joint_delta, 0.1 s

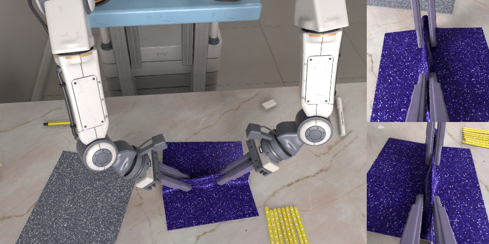R joints -6 68 88 70 49 33, 739 34 776, -4 71 -70, 100 5 0, 14. L joints 14 66 91 60 53 29, 738 122 784, 4 -71 -71, -100 -5 0, 4. Torso joints 705. Camera 1120 -5 1475, -63 6 -78, 9 100 0

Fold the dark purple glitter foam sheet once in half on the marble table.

R499507494498495501540 L500493503498502504540
